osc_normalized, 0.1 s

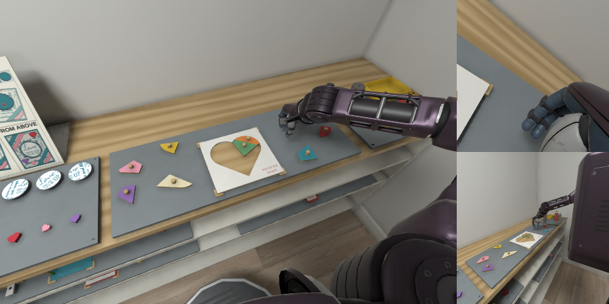R 467 -356 70, 2 -1 -100, 97 -23 2, 24, tips 12 21 104, 20 58 105, 5 58 105, -8 34 56, -18 32 50. Base. Head -22 52. Camera 120 -31 526, 57 -23 -79, -37 -93 0

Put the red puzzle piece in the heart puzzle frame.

[-0.006, -0.052, 0.001, 0.005, -0.003, -0.108, 0.39, 0.000, 0.000, 0.000, 0.000, 0.000, 0.000, 0.000, 0.000, 0.000, 0.000, 0.000, 0.000, 0.000, 0.000, 0.000, 0.000, 0.000, 0.000, 0.000, 0.000]
